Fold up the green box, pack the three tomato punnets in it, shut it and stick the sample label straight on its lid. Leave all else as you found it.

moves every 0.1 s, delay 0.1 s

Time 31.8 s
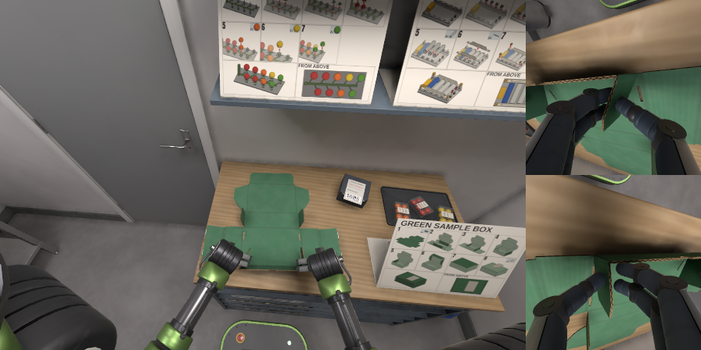C554 R536720313461590521409467474010t500483646i512512646m488507647e562654214 L482721317542590515415533541000t500510645i512495645m488491647e434655227 E505553

R474506484498451487500m500491495 L521506479500549513500m500521489
R481502500499478495500m500489494 L502502497500522505500i500517491m500520490
R487497520501506503500t500511496i500495498m500486493 L483497520500494497500t500478488i500519489m500519490
R494495534502531510500i500488495m500494498 L465496536500469490500
R499495538503547514500t500507498i500487494m500495498 L457495541501454486500
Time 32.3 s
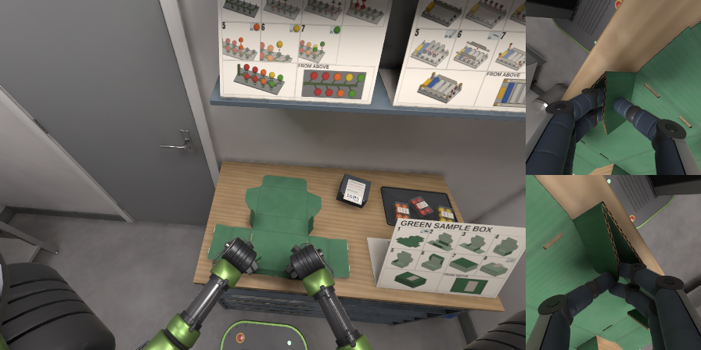C553 R525722311473596496439480423000t500492642i512508645m488500643e563656221 L487722315526596491453521586000t500509644i512492646m488493646e435656232 E505553

R503496535503554515500i500486494m500494498 L451496538501446485500
R505498530502557515500t500508497i500486493m500493497 L448496534501444485500t500479489i500521488m500516491
R506500524502557514500t500508497i500484493 L447497529500444486500
R505502519501553513500t500507497i500488494m500494497 L450498525500448487500t500484492i500517491m500511494
R504502513501537508500t500502499i500496498m500498499 L464499516500463492500t500495498i500506498m500504498
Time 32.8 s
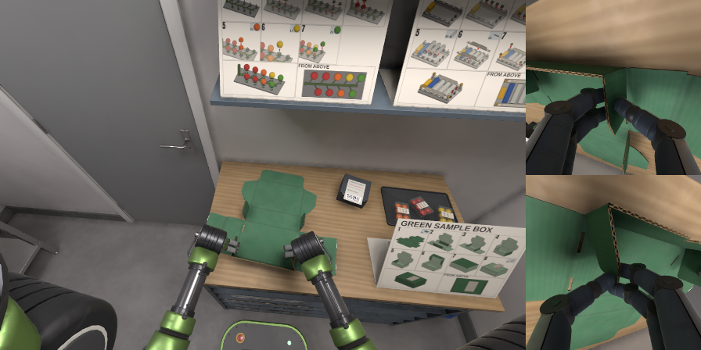C554 R524720325460589522409466474000t500493642i512507645m488500643e559657227 L471721329543589515415534540000t500508644i512492646m488495645e442656231 E505553

R503502506500520504500t500499500i500501500m500501500 L481500508500481496500t500501500i500499500m500499500
Rt500498500i500501500m500503500 L493500502t500503500i500498500m500498500
Rt500497500i500502500m500504500 Lt500503500i500498500m500497500
Rt500496500i500503499m500504500 Lt500504500i500497500m500497500
Rt500493502i500507500m500512502 Lt500508501i500493500m500491500
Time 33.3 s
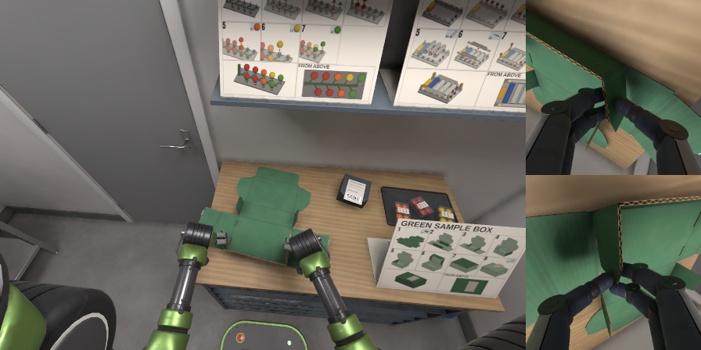C554 R526720330465585539410458512000t500491642i512510646m488502644e559657229 L459720335542585532410543503003t500511644i512489646m488493646e444656231 E505553

Rt500493502i500506501m500513502 Lt500506501
Rt500494502i500505501m500511502 Lt500504501m500493501
hold
R500496498t500494501i500505501m500507501 L500496498500499500500t500505500i500496500m500494501
R500477491500502501500i500505501 L499476491500498499500t500505500i500496500
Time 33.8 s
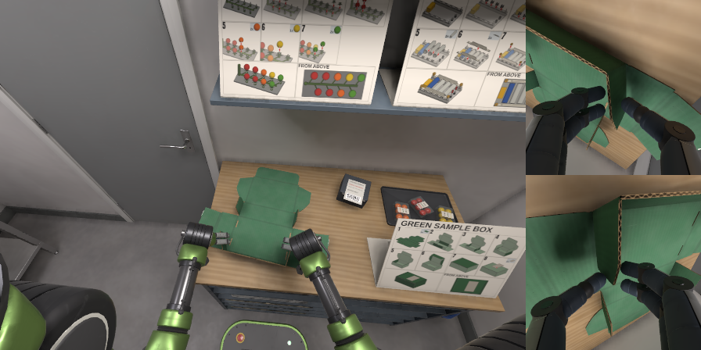C554 R526720330465585539410458512017t500482645i512517646m488516646e559657229 L459720335542585532410543503018t500518645i512482646m488483646e444656231 E505553

R500457488499503501500t500495501i500505501m500505501 L498456488499497500500
R501450504494500498500i500503500 L500450505494500504500t500503500i500497500m500497500
R502457528487496494500t500498500i500502500m500503500 L504456529488504509500
R501471552482493491500 L508470552484507512500i500498500m500498500
R500484565479492490500t500498500i500502500m500502500 L510484564482508513500t500502500i500498500m500498500
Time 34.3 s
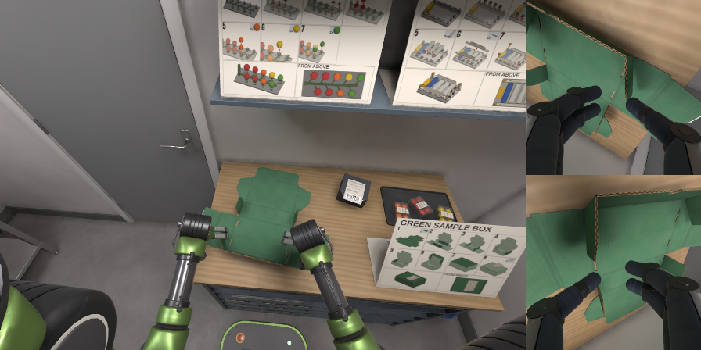C553 R526706332467588534409460515029t500476646i512522647m488522647e557658235 L459706338538588528408539500029t500524645i512478646m488478647e444657238 E505553

R500495570479492489500 L511496569481508513500
R500503567479492489500t500498500i500502500m500502500 L512504566481508513500m500498500
R501513556481492490500 L511513555483508513500t500501500i500499500
R500521544483493491500m500501500 L510520544485507512500
R501521530487494493500 L507521530488506509500
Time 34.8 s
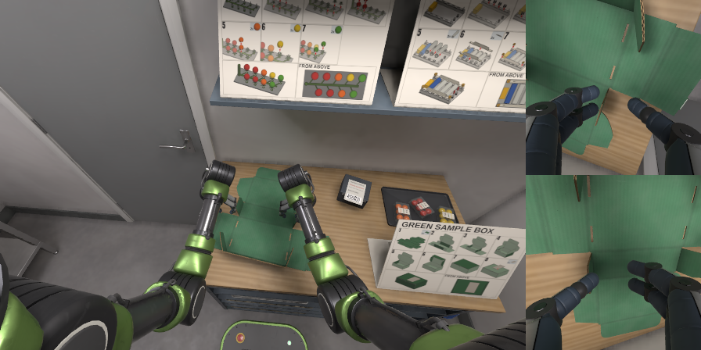C554 R526705356479598502403479513034t500474645i512525647m488525647e545650273 L463705361522598498402522503033t500526645i512476647m488475647e451653276 E505553

R500513516 L504513516
R501505506497499498500
L500500500500500501500
hold
hold
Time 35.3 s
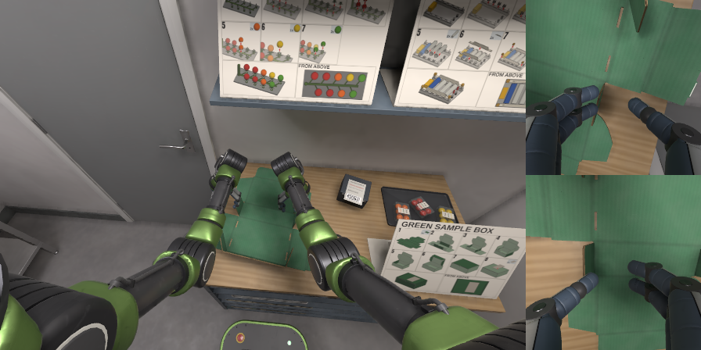C554 R526710364485598489401486510034t500474645i512525647m488525647e541641289 L464711370514598486401514506034t500526645i512475647m488475647e455646291 E505553

R513500488500509500500 L516500508500509500500
R523502480500516500500t500504500i500496500m500496500 L530502517500517500500t500496500i500504500m500504500
R523513480500516500500t500505499i500495499m500496499 L529512516500516500500t500495499i500504499m500505499
R514524488t500503500i500496500m500497500 L517523508t500497500i500503500m500504500
R505530495t500504500i500495500m500495500 L506529501501503500500t500496500i500505500m500505500
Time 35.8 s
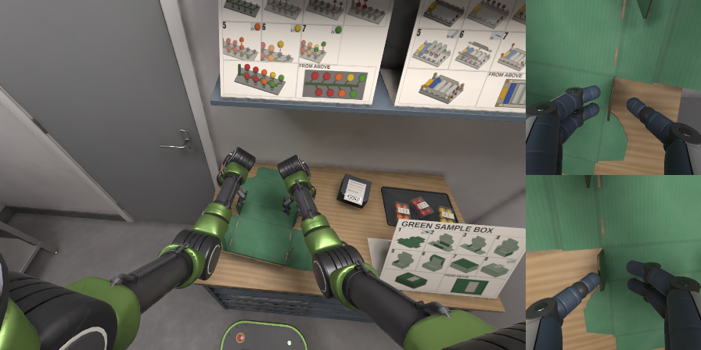C554 R532712360484598491404486523029t500477645i512522647m488523647e544644285 L471712374511598484403514520029t500523645i512478646m488477647e459643296 E505553

R500529498t500504500i500495500 L500528499501501500500m500505500
R498519499t500504500i500495500m500495500 L499519499t500496500i500504500m500505500
R499509499t500504500i500495500m500495500 Lt500496500i500505500m500505500
Rt500504500i500495500m500495500 Lt500496500m500505500
Rt500504500i500495500m500495500 Lt500496500i500505500m500505500
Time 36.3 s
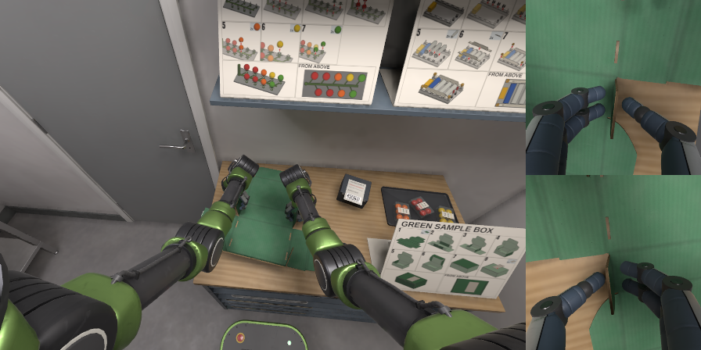C554 R533722359484598491404486526017t500482645i512516647m488517647e544643286 L473722375510598484404514523018t500518645i512483646m488484647e461640299 E505553

Rt500504500i500495500m500495500 Lt500496500i500505500m500505500
Rt500504500i500495500m500495500 Lt500496500i500505500m500505500
Rt500504500i500495500m500495500 Lt500496500i500505500m500505500
Rt500504500i500495500m500495500 Lt500496500i500505500m500506500
Rt500504500i500495500m500495500 Lt500496500i500505500
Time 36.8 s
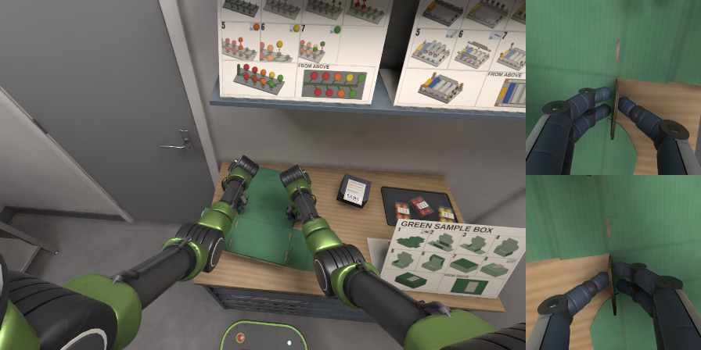C554 R533722359484598492404486526004t500488645i512509647m488509647e544644286 L472722375510598485404514523005t500512645i512490647m488491647e460641299 E505553

R499499500500499500500t500501500i500499500m500499500 L498499498500499500500t500499500i500502500m500501499
R494499504500495500500t500509495i500492496m500493496 L492499494500496500500t500491496i500506497m500508496
R487499509500491500500t500518490i500486492m500486492 L485500490500491500500t500482490i500513493m500515492
R482499513500488500500t500523486i500481489m500482490 L479499486500488500500t500477486i500517490m500519490
R481499512502488500500i500482490 L478499485502487500500m500519490
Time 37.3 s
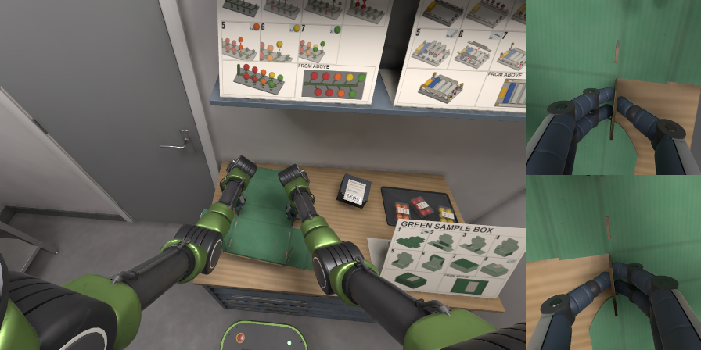C554 R532722360484598491404486523000t500490645i512506647m488506646e542642288 L471722374511598485403514520000t500510645i512494646m488494647e459642298 E505553

R485499503510491499500t500521488 L484500483510491499500t500479488i500517491
R491499492520495498500 L491500481519495498500
R497500481527498497500 L497500477526498498500
R499500475529500498500 L499500474529500498500
R499503473524500498500 L499503473523500498500
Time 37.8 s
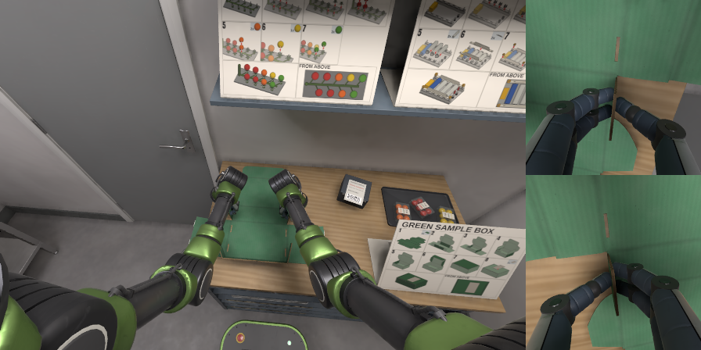C554 R526722362487599506401487507000t500492644i512505646m488506646e542647278 L465722367514599504401514509000t500508644i512494645m488494646e454651279 E505553

R499505475516500499500 L499506475515500498500
R498509477 L499510477507500499500
R499513477 L498514477
R499518476 L498519476
R500523475 L498524475
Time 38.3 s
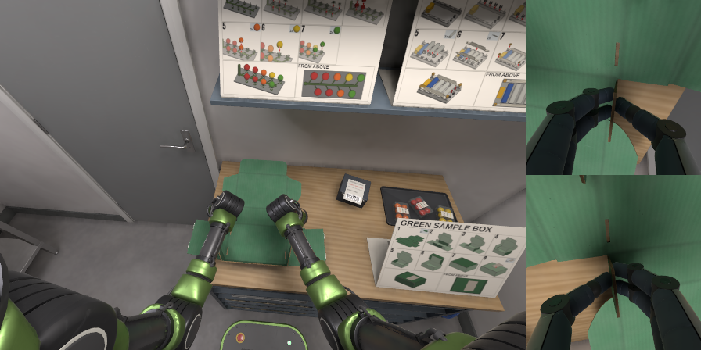C553 R525722355488595529401487504000t500492643i512506646m488506645e546655261 L464722360516595527402514512000t500508643i512494645m488494646e449657261 E505553

R500527479 L499528478
R500526485 L499527485
R500524491 L499525492
R500517496t500513494i500484492m500485493 L500518497
R501512498t500504498i500494497m500494498 L500514499
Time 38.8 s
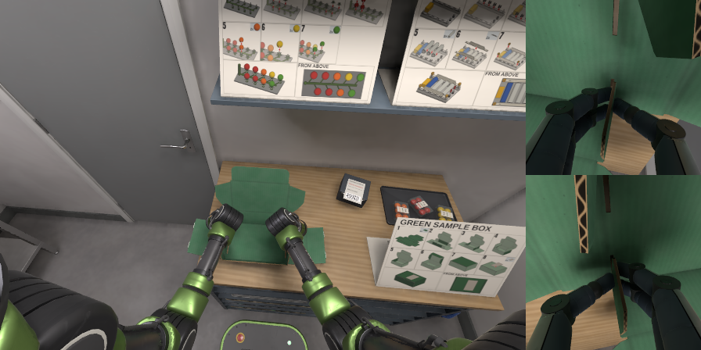C553 R524729348488595530401487504000t500495641i512508647m488508646e548656256 L463729353516595527402514512000t500505641i512492646m488492646e447658255 E505553

Rt500499500i500500499m500501500
Rt500498500i500501499m500501500
Rt500497500i500502499m500502499
R500501500t500496500i500503499m500503499 Lt500483491i500520489
Rt500490502i500509500m500508500
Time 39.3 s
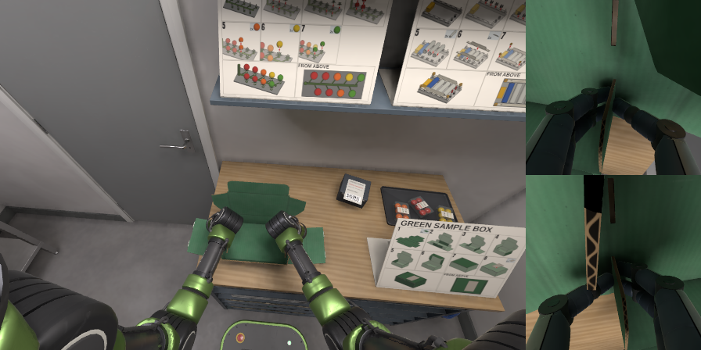C553 R524732346488595529401487504001t500492641i512510647m488510646e548656255 L463732351516595527402514512000t500505641i512492647m488492646e447658254 E505553

Rt500489503i500507500
Rt500493503m500505501
Rt500497502
R500496500t500496501i500504500m500503500
R500479500t500495501i500503500m500503500
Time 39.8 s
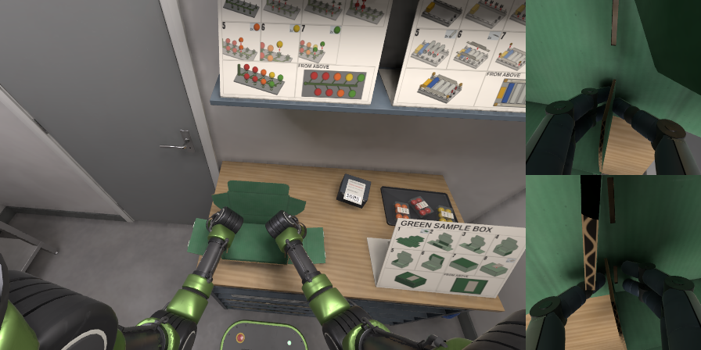C553 R524732346489595528401487504019t500482644i512518646m488518646e548656255 L463732351517595527402514512000t500505641i512492647m488492646e447658254 E505553

R500459499500501501500t500494501i500504500m500505500
R500450498498506505500t500493500i500507500m500508500
R500453497495513510500t500496500i500504500m500505500
R501464495490522518500t500490500i500511500m500511500
R501472494487529525500t500496500i500504500m500504500
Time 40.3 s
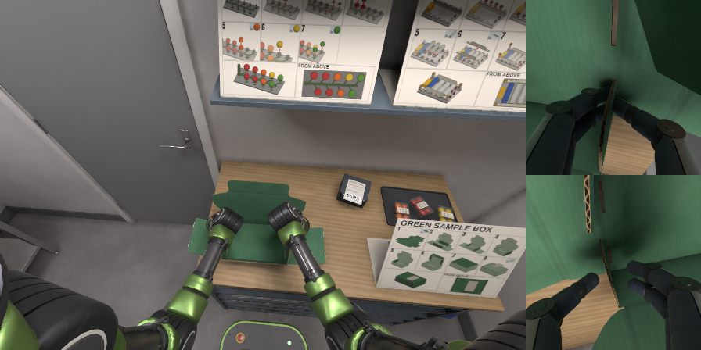C553 R524718346486595527402482511034t500474645i512525646m488525646e549657253 L463732352517595527402514512000t500505641i512492647m488492646e447658254 E505553

R502478492489533530500t500489500i500511500m500510500
R502480490492535533500t500497500i500504500m500503500
R502483486493536534500t500489500i500511500m500511500
R501486482493537535500t500497500i500504500m500504500
R500491480490538535500t500489500i500511500m500511500
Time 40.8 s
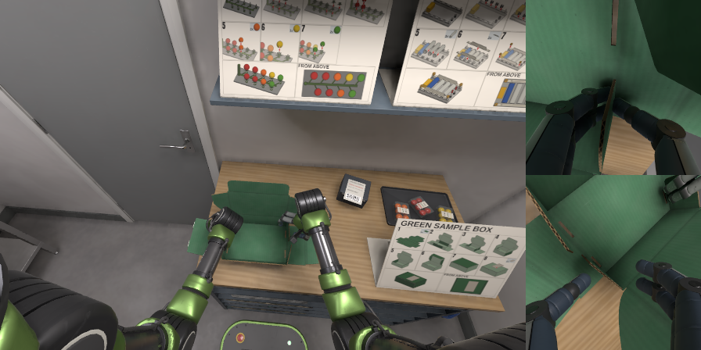C554 R524708342458587528434450556054t500464646i512535647m488535647e552657252 L463732351517595527402514512000t500505641i512492647m488492646e447658253 E505553

R499495478486538535500t500497500i500504500m500504500
R498501479482537534500t500489500i500511500m500511500
R497506479479535533500t500496500i500504500m500504500
R497512481476532533500t500489500i500511500m500511500
R497515484476530533500t500496500i500504500m500504500
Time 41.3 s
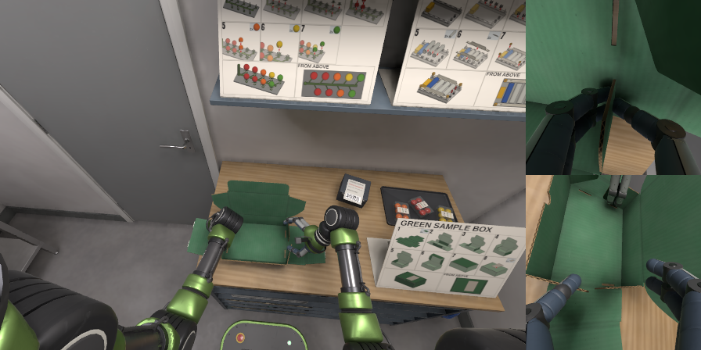C553 R523706334439568541502449586078t500452646i512547647m488547647e555658240 L463732352516595527402514512000t500505641i512492647m488492646e447658254 E505553

R496519487480528530500t500489500i500511500m500511500 Lt500484492i500521489
R495521490485525525500t500484500i500516500m500516500
R496516493491518516500t500483501i500520500m500520500
Rt500489500i500514499
Rt500493499
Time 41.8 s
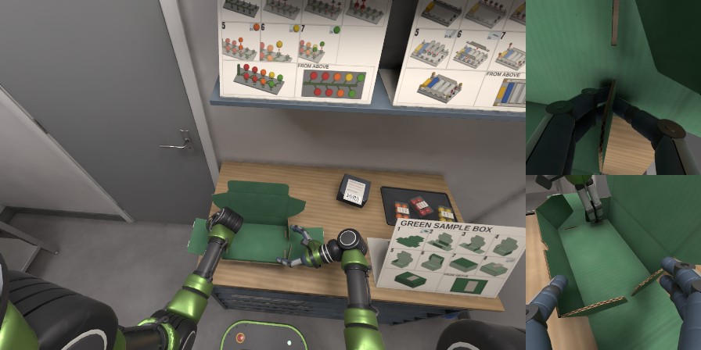C553 R522713329432554550551485585116t500433646i512566647m488566647e554658234 L463732352516595527402514512000t500505642i512492647m488492646e447658254 E505553

Rt500496499
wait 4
R499500500
hold
hold
R500500493500499501500
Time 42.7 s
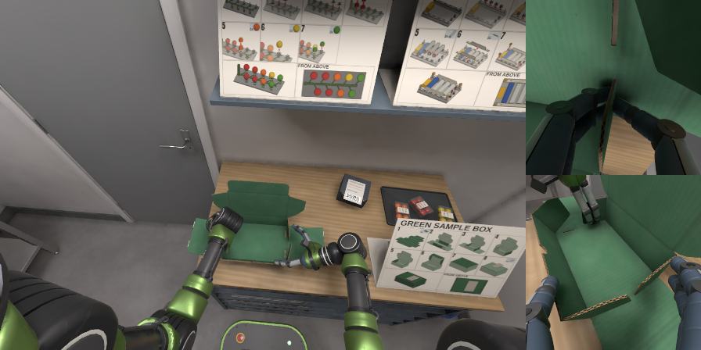C553 R522714328433553552553486583126t500426645i512573646m488573647e554658233 L463732352516595527402514512000t500505642i512492647m488492646e447658254 E505553

R501502486500497501500
R501515487500492500500
R499528494500488500500t500499500i500501500m500501500
R488526507 Li500522488
R478515516499495501500t500501500i500499500
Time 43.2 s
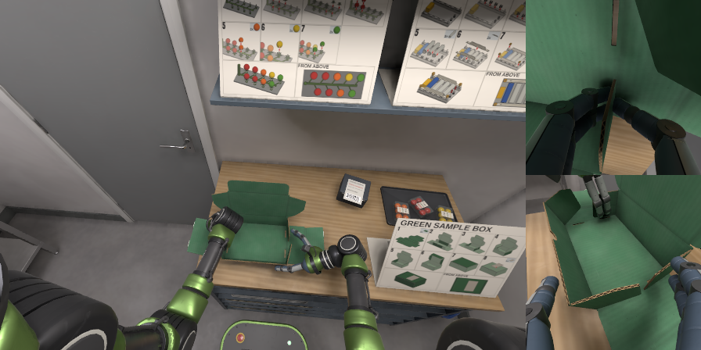C553 R522720325428552545546487588126t500425645i512573646m488574647e554658235 L463732352516595527402514512000t500505642i512492647m488492646e447658254 E505553

R479504518498494507500t500505502i500496502m500497501
R488499515496489515500t500501500i500496500m500497500
R496497512494489523500i500497500m500495500
R499496510492493526500i500497499
R500499508490497520500t500499500i500498500m500496500
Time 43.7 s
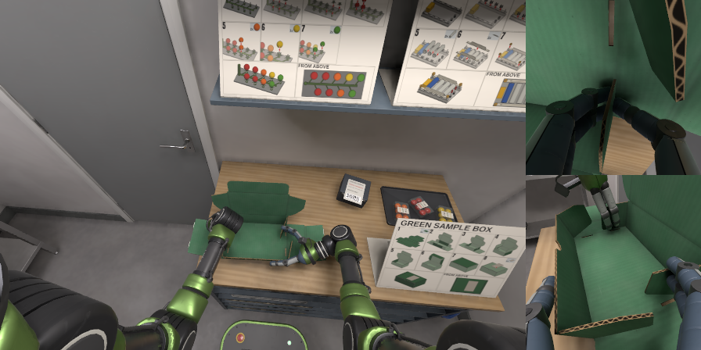C553 R515721331414539534536498593126t500426645i512568647m488571647e557657252 L463732352516595527402514512000t500505642i512492647m488492646e447658254 E505553

R500502506489499512500t500507503i500498501m500496502
R500505504490500506500t500519505i500492502m500489503
R499508502491501503500t500530506i500485503m500482504
Rt500528504i500485502m500482504
R498509498493500500500t500522501i500486500m500483502
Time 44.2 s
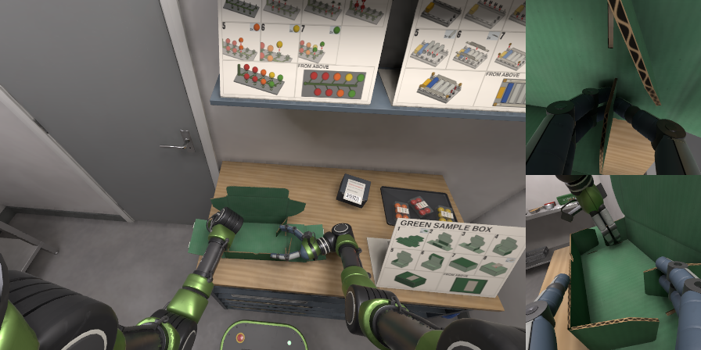C553 R516720334408527530534511593105t500438649i512557650m488563649e560653268 L463732352516595527402514512000t500506642i512493646m488493646e447658254 E505553

R498505500t500517500 L500502500
Rt500510499i500498499m500494499
Rt500506498i500503498m500499498
Rt500502498i500508498m500504498
R498500501502504497500t500501500i500503500m500502500
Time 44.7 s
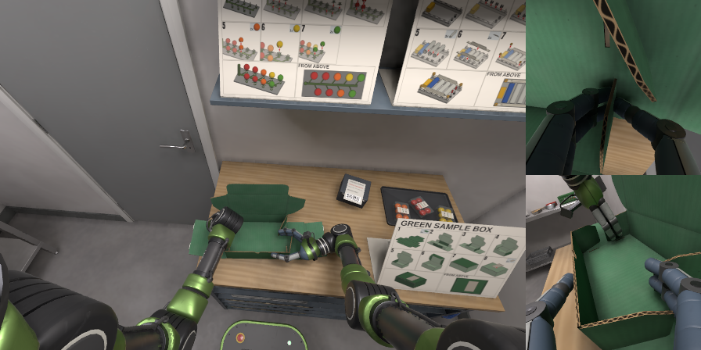C553 R515722333408529528533516593084t500447648i512545649m488551649e561653270 L463732351516595526402514512000t500506642i512493646m488493646e447658254 E505553

R495499501506510492500t500500501i500498501m500499501
R491497501510516487500t500499502i500498502m500498502
R492494502512514485500t500499502i500501501m500500502
R499493505509504486500t500500502i500504501m500502501
R505495507506496490500t500495501i500515500m500510500
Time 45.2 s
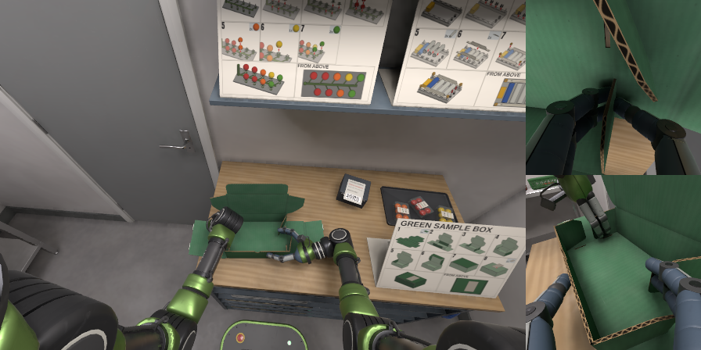C554 R513721334418538543547501588091t500442649i512546650m488554650e557657253 L463732351516595527402514512000t500506642i512493647m488493646e447658254 E505553

R506498506502494494500t500486498i500521499m500515499
Rt500483495i500520497m500515497
R501500500500499499500t500485494i500514496m500510497
Rt500489495m500506498
Rt500498499 Lt500482491m500519491
